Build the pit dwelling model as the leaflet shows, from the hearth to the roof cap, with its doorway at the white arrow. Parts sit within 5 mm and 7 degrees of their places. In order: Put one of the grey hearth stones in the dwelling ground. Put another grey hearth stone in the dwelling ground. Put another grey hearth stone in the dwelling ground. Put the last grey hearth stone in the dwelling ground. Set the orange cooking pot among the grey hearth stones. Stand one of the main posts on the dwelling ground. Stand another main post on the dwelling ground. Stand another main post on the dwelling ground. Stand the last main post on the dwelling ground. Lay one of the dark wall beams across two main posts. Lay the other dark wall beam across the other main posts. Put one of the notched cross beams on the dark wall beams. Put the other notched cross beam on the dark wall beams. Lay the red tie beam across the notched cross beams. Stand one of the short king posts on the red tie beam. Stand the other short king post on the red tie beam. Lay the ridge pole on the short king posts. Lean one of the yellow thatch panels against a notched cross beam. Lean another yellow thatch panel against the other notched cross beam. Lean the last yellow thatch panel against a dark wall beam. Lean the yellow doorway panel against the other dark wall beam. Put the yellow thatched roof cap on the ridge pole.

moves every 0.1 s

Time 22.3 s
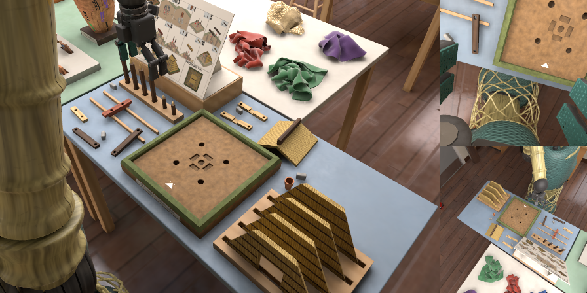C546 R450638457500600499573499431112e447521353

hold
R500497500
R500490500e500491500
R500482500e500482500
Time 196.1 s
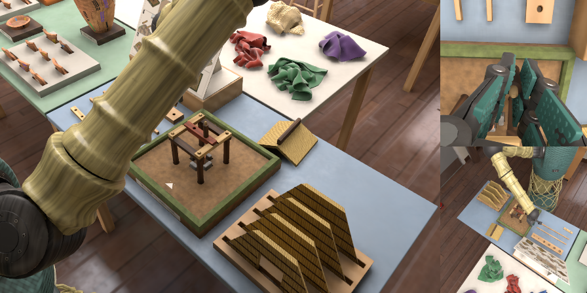C546 R465681482499600500585500552009e510553398

R522475456e523486451
R522475456e523488448
R522476455e522491447
R523480454e521494446
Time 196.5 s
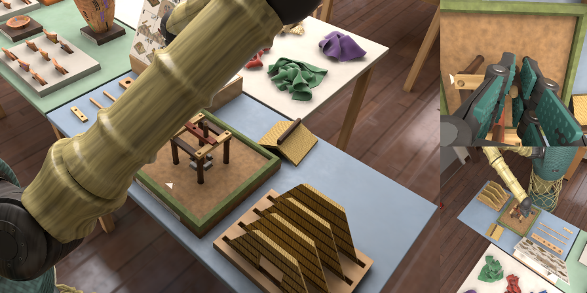C546 R474670462499600500585500552009e520548375

R522486456e520499449
R517499467
R511509479
R505509491
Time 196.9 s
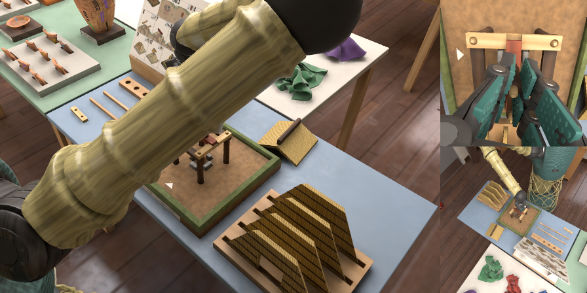C546 R481670450499600500585501552009e527549359

R500503497
R499500499
hold
hold
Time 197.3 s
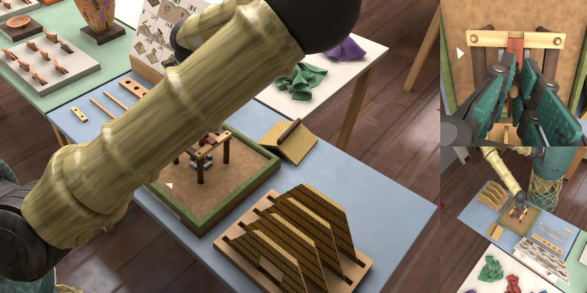C546 R481670449500600499585501552009e527549359

R500502500
R500504500
R500506500
R500506500
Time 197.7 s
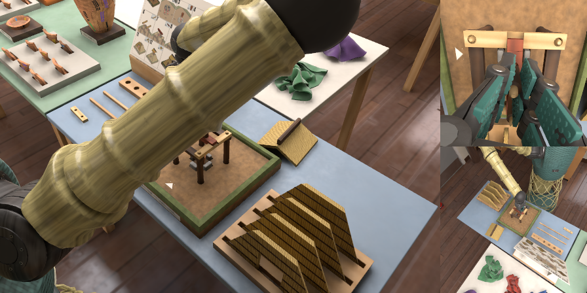C546 R481672449500600499585501552009e527549360

R500505500
R500505500
R499505500
R499505500
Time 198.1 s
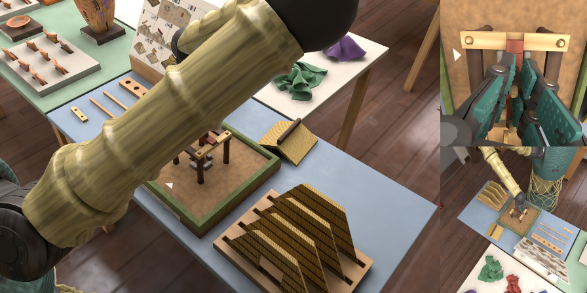C546 R481675449500600499585501552009e527549361

R500505500
R500503499
Re503504499
hold
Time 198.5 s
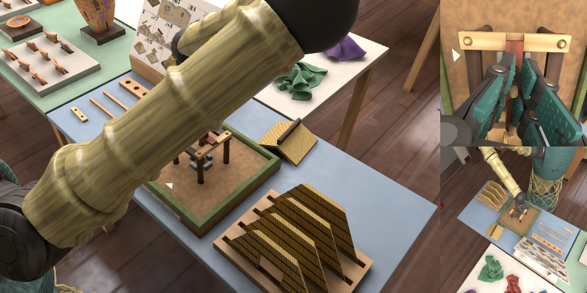C546 R481676449500600499585500552009e527550361

hold
hold
R499500500
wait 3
R500500500500500500515
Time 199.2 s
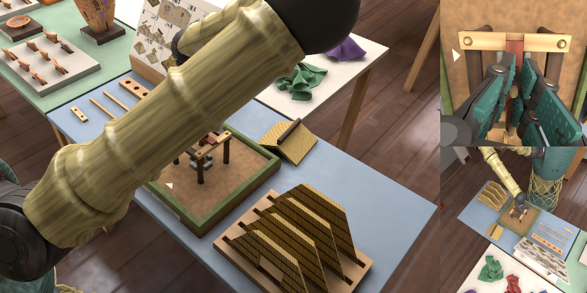C546 R481676449500600499585501552009e527551361

hold
hold
hold
hold
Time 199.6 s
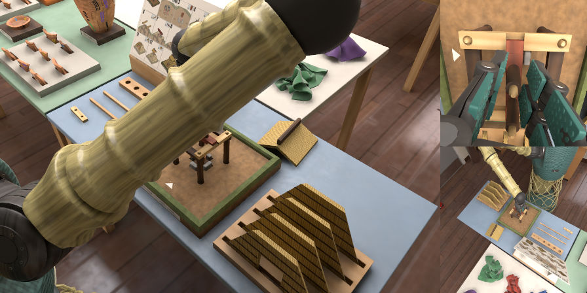C546 R481676449500600499585501552024e528551361

hold
R499483500
R497468501500500500513
R485466507500499500500e493489495
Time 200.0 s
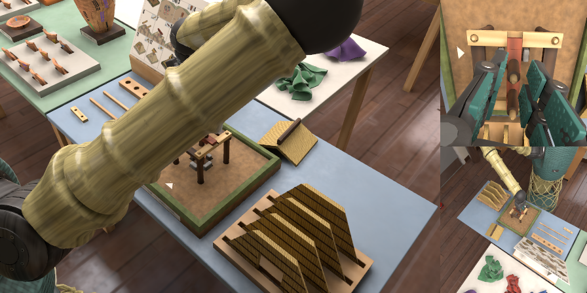C546 R480667449500600500585501552029e527548358

R471475514500498500500e486488513
R461492522e478487533
R454508525500498500500e473490546
R452517524500498500500e471495551
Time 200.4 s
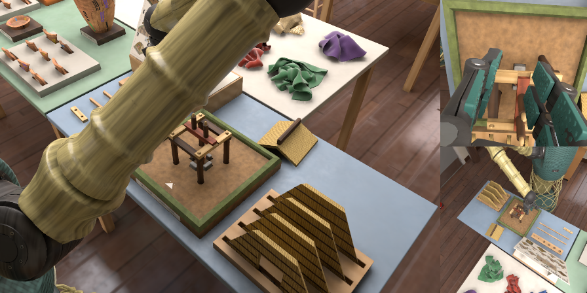C546 R463666459500600499583500555037e518543370

R454519524500498501500
R455520524500497501500
R454521524e469503549
R453522524501498501500e468506547
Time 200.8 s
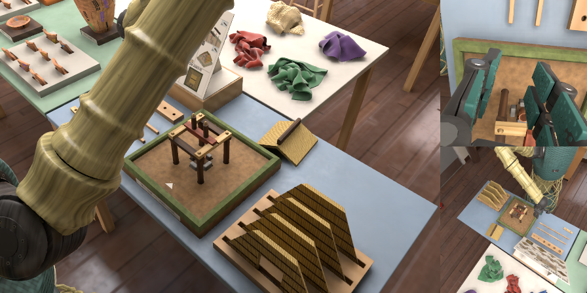C546 R443674469500600498582501558037e504543393

R454521524501498501500e467508544
R455521523501497500500e466510543
R454521524e465512541
R454522524501498501500
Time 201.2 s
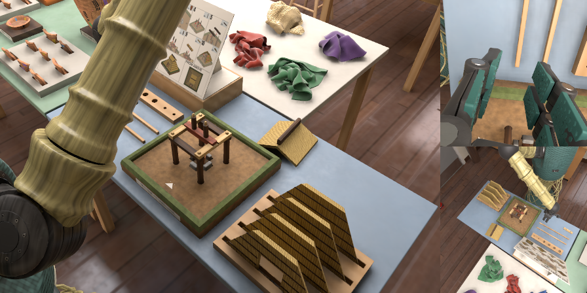C546 R426683479501600499580500560037e488547412

R455521524501497501500
R455520524e464517535
R454521524500498500500e464520535
R454521525500498500500e463521532
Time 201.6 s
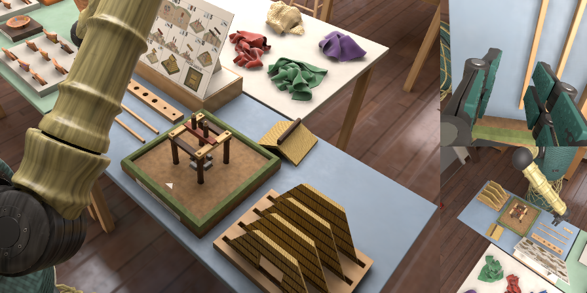C546 R406691489500600498578501563037e472554428

R455522525501498501500e463522530
R455521524501497501500e464523527
R456521524501497500500e463525526
R456524524501498500500e463528524
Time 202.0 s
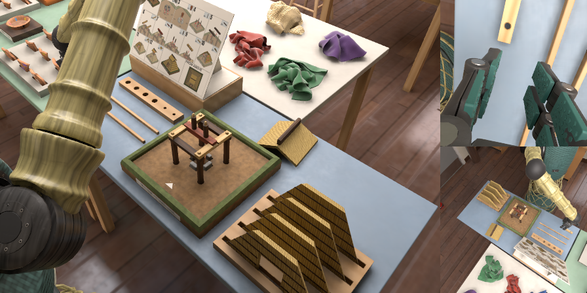C546 R384702501501600498575501566037e456565441

R457525523501498500500e464529522
R467523517
R479519512501499501500
R490511506
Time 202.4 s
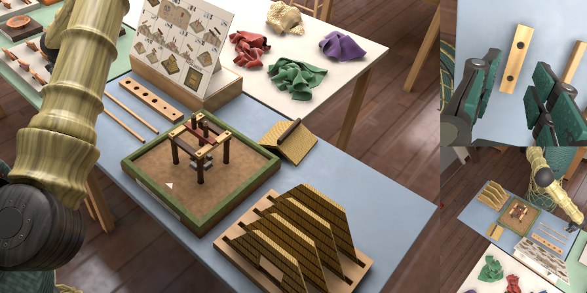C546 R371711508500600498573501568037e443576449

R497504502
R500500501501500500500
hold
R501501500
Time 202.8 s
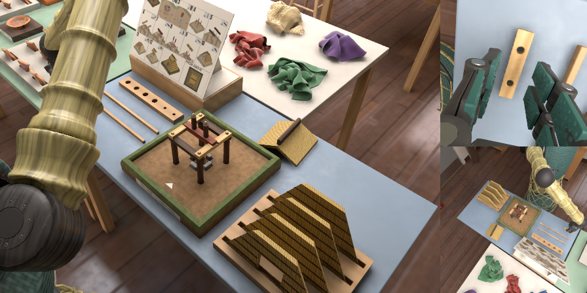C546 R371712508500600499573501568037e442577449

R501510500
R501518501500499500500
R500520501
R500516500
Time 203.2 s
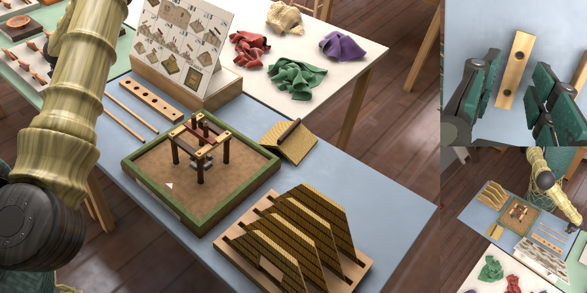C546 R371719508500600499573501569037e441581451

R500510499e500507503
R500506500e501505502
Re500503501
R499501500
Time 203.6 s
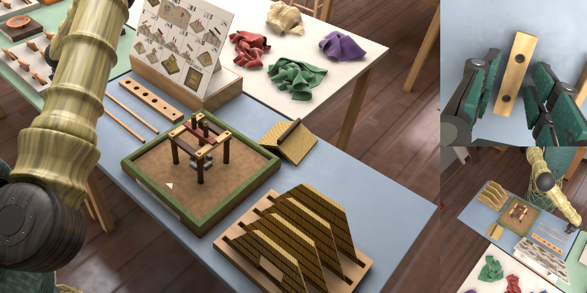C546 R371721508500600499573501569037e441583452

R499500499501500500473
hold
R500500500
hold
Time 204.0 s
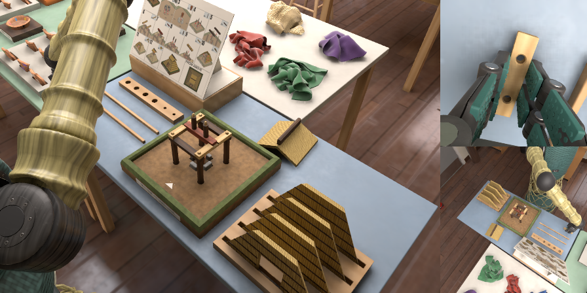C546 R371721508500600500573500569019e440582452

hold
hold
R501487499
R505473497
R514463492e521474487
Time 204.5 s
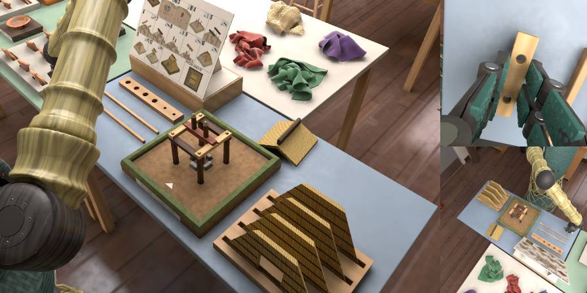C546 R372716508500600500573500569019e442578450

R523460487
R533463483499499500500
R538469479
R541474478e539476476
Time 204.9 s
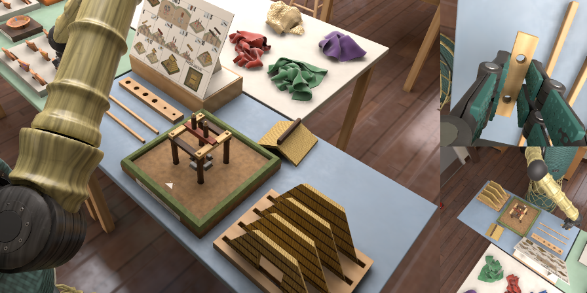C546 R385700501500600500572500569019e455564441

R542477477e540479475
R544480476499499500500
R545481476
R544481476e538483470
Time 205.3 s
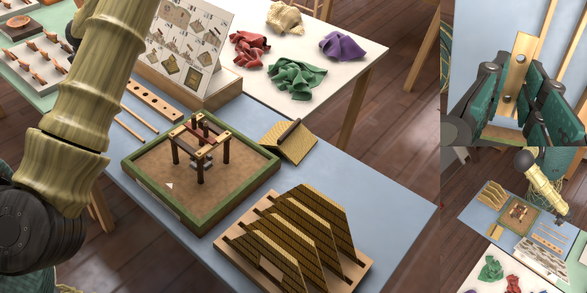C546 R401692492499600500572500570019e472555429

R545480476e539485467
R544481476499499499500e538486466
R544481476e538488465
R544481476e538489462
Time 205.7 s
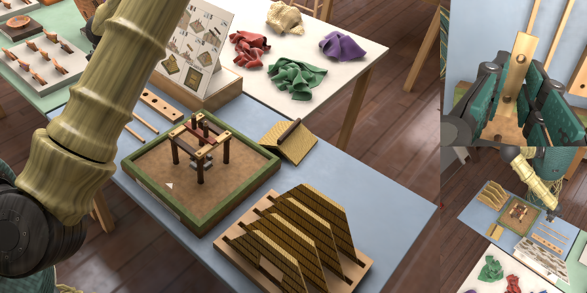C546 R422682480500600500571500571019e489549414

R545481476e537491459
R545481476499499500500e537493457
R544481476e536494456
R544481476e535497455
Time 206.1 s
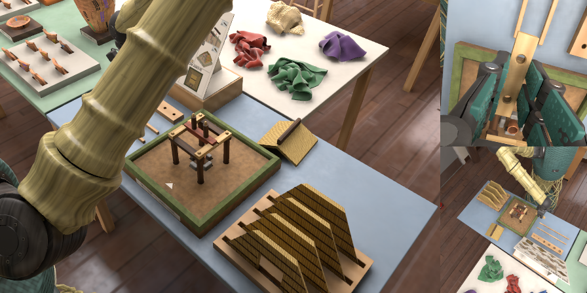C546 R442674469499600500570501571019e505546395

R545481476500499499500e533499453
R545480476e532501451
R545480476e531504451
R545482476e529507450
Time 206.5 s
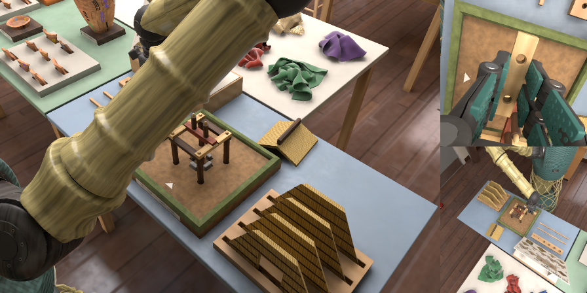C546 R461665459499600501570500572019e520546373

R545484476499499499500e527510450
R546487475e526514451
R544492476e524516455
R533504482e518515470
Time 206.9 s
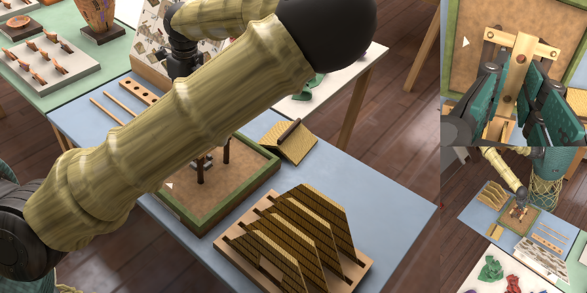C546 R480660448499600500569501572019e532553351

R520513489
R509510496
R502503499
hold
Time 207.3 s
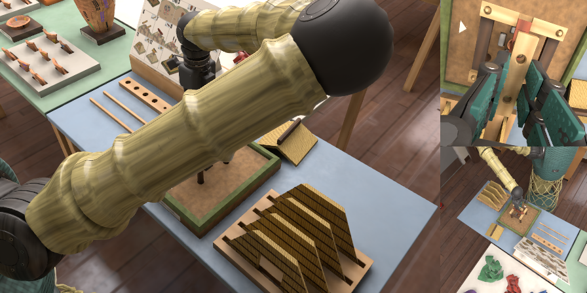C546 R485663445500600500569501572019e534556347

hold
hold
R500502501500499500500
R500504500
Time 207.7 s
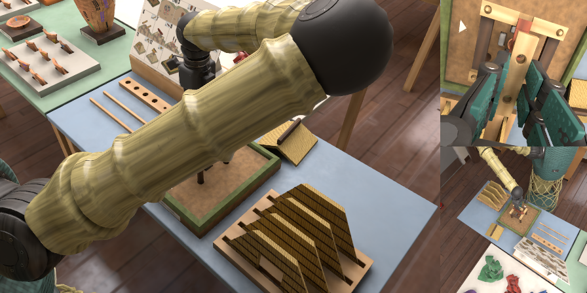C546 R485663445500600500569500573019e534556347

R500505500
R500506500
R500506500
R499505500
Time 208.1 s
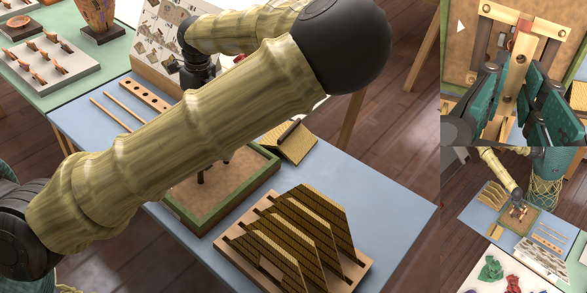C546 R486666445500600500568500573019e535556349

R499505500
R499505500
R499505500
R499503500
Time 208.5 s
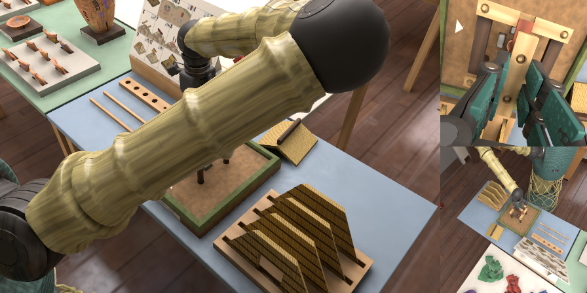C546 R485669445500600500568500573019e534556350

hold
hold
R500501500500500500514
R500501500500500500510
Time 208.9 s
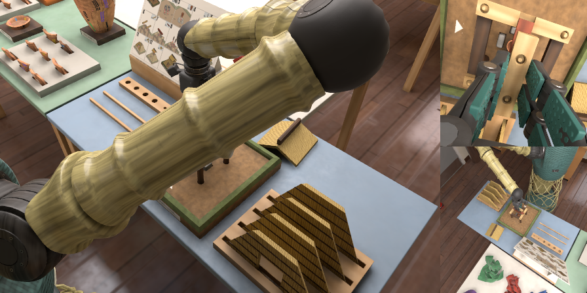C546 R485669445500600500568500573021e534556350

hold
hold
hold
hold
R504489495
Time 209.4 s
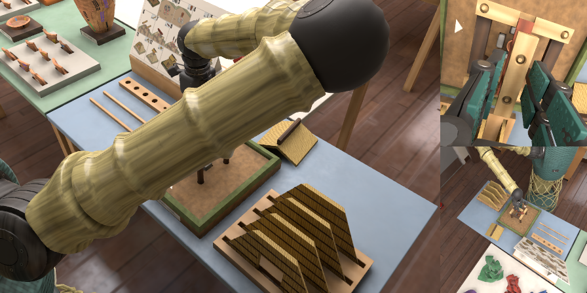C546 R486669445500600500568500573029e534556350

R511479488e508505472
R522482477e515515458
R530491470e517522451
R525497474
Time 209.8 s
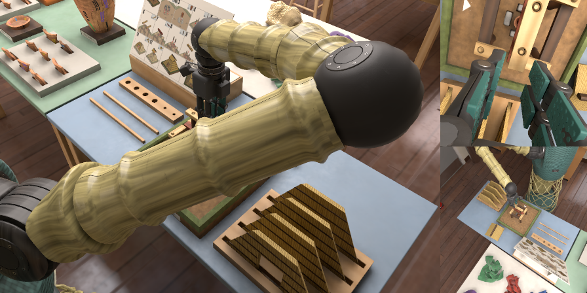C546 R496662435499600501568500573029e540562333

R516499483
R511499488e507513482
R510500489e517534481
R511500488e525558480
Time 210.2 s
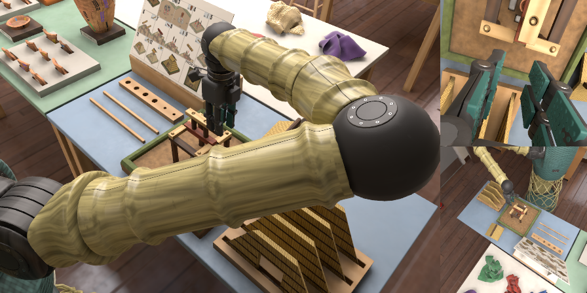C546 R501662429500600500568500573029e545573322

R513501487e526572480
R514501486e522577480
R514500485e516577482
R514500484e510572483
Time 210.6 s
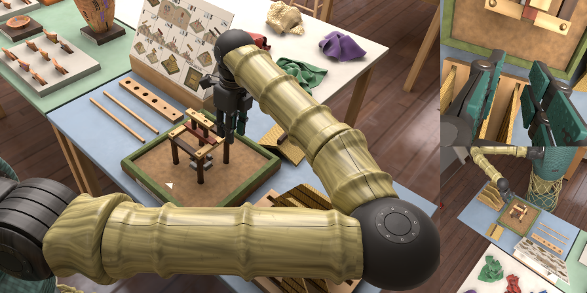C546 R507662424499600500568500573029e554606313

R514500484e505565487
R517500482e502566486
R522501478e497567483
R526502475e493557482
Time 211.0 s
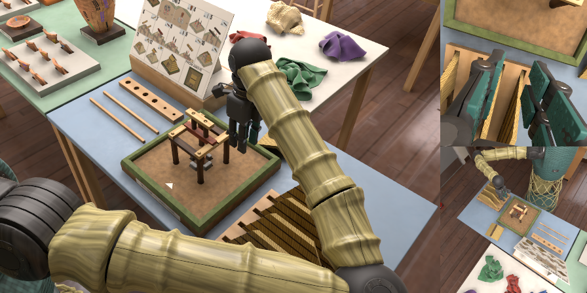C546 R516662414499600501568500573029e555637306

R528500472e490546478
R530500468e488537472
R529500468e488526470
R525500473498501499500e490514473
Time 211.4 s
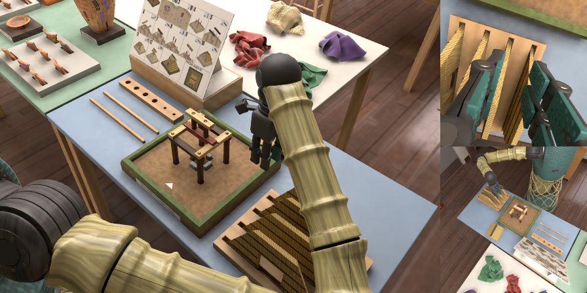C546 R529662401499600501568500573029e550655295

R521499478e492502476
R521499479e492498475
R524500476e491498472
R527500473e489499469
